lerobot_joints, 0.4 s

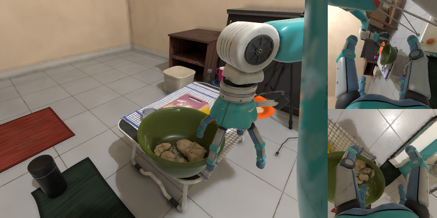R joints -3 66 -19 143 47 -89 -37, 225 -347 420, -9 0 -100, 0 100 0, 125, tips 0 -70 124, 69 0 124, 0 69 124, -69 0 124. L joints 70 68 -88 116 -8 39 124, 330 90 553, -32 -93 -18, -85 36 -37, 126, tips 0 73 123, 73 0 123, 0 -73 123, -73 0 123. Torso joints 100. Head -46 34. Camera 144 -63 698, 58 -59 -56, -72 -70 0
{"right_j1.pos": -3.2, "right_j2.pos": 65.8, "right_j3.pos": -18.9, "right_j4.pos": 143.1, "right_j5.pos": 46.9, "right_j6.pos": -88.7, "right_j7.pos": -36.9, "right_grip.pos": 100, "right_thumb_x.pos": 0.0, "right_thumb_y.pos": -69.6, "right_thumb_z.pos": 123.6, "right_index_x.pos": 69.3, "right_index_y.pos": 0.0, "right_index_z.pos": 123.7, "right_middle_x.pos": 0.0, "right_middle_y.pos": 69.3, "right_middle_z.pos": 123.7, "right_ring_x.pos": -69.3, "right_ring_y.pos": 0.0, "right_ring_z.pos": 123.7, "left_j1.pos": 69.5, "left_j2.pos": 68.0, "left_j3.pos": -87.8, "left_j4.pos": 116.2, "left_j5.pos": -8.2, "left_j6.pos": 38.6, "left_j7.pos": 123.6, "left_grip.pos": 100, "left_thumb_x.pos": 0.0, "left_thumb_y.pos": 72.7, "left_thumb_z.pos": 123.1, "left_index_x.pos": 72.8, "left_index_y.pos": 0.0, "left_index_z.pos": 123.1, "left_middle_x.pos": 0.0, "left_middle_y.pos": -72.8, "left_middle_z.pos": 123.1, "left_ring_x.pos": -72.8, "left_ring_y.pos": 0.0, "left_ring_z.pos": 123.1, "t1.pos": 99.7, "pan.pos": -45.8, "tilt.pos": 34.2}

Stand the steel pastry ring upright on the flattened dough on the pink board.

{"right_j1.pos": 11.5, "right_j2.pos": 64.7, "right_j3.pos": -18.8, "right_j4.pos": 133.8, "right_j5.pos": 56.5, "right_j6.pos": -93.4, "right_j7.pos": -40.1, "right_grip.pos": 74, "right_thumb_x.pos": 0.0, "right_thumb_y.pos": -54.9, "right_thumb_z.pos": 123.3, "right_index_x.pos": 49.6, "right_index_y.pos": 0.0, "right_index_z.pos": 123.5, "right_middle_x.pos": 0.0, "right_middle_y.pos": 49.6, "right_middle_z.pos": 123.5, "right_ring_x.pos": -49.6, "right_ring_y.pos": 0.0, "right_ring_z.pos": 123.5, "left_j1.pos": 69.5, "left_j2.pos": 68.0, "left_j3.pos": -87.8, "left_j4.pos": 116.2, "left_j5.pos": -8.2, "left_j6.pos": 38.6, "left_j7.pos": 123.6, "left_grip.pos": 100, "left_thumb_x.pos": 0.0, "left_thumb_y.pos": 72.7, "left_thumb_z.pos": 123.1, "left_index_x.pos": 72.8, "left_index_y.pos": 0.0, "left_index_z.pos": 123.1, "left_middle_x.pos": 0.0, "left_middle_y.pos": -72.8, "left_middle_z.pos": 123.1, "left_ring_x.pos": -72.8, "left_ring_y.pos": 0.0, "left_ring_z.pos": 123.1, "t1.pos": 99.7, "pan.pos": -45.9, "tilt.pos": 34.2}
